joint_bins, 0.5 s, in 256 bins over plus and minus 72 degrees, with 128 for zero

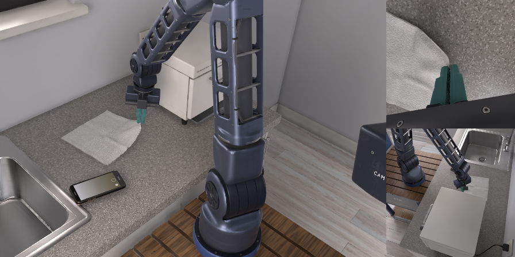R joints 24 9 14 135 2 33 32, 608 -162 70, 7 5 -100, -71 -70 -8, 2. Camera -256 597 934, 50 -61 -61, -74 -67 7

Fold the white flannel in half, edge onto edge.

131 131 128 132 130 121 117 0
